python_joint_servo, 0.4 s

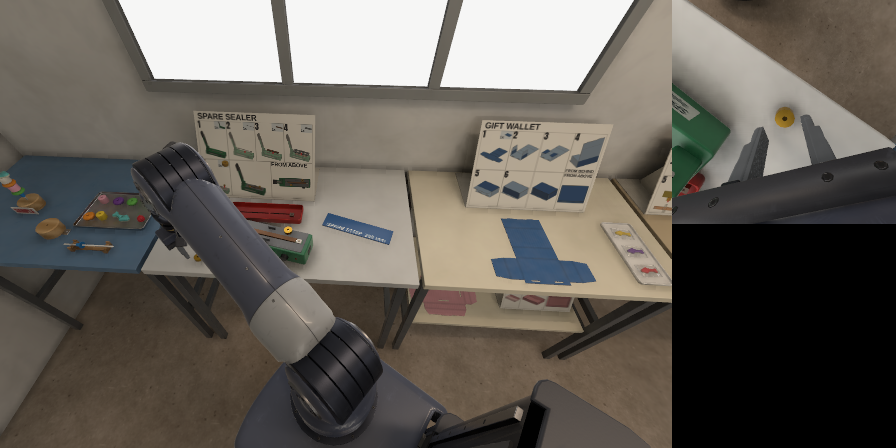R joints 6 69 55 0 56 0, 648 -63 803, 0 0 -100, 11 99 0, 40. Torso joints 530. Base. Camera -12 92 1551, 38 -51 -77, -80 -60 0
arm.servo_j([0.105, 1.212, 0.957, -0.005, 0.974, 0.006])
arm.gripper.move(0.040)
torso.move(0.530)
base.move(0.000, 0.000, 0.000)

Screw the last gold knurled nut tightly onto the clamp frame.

arm.servo_j([0.105, 1.273, 0.938, -0.006, 0.933, 0.006])
arm.gripper.move(0.038)
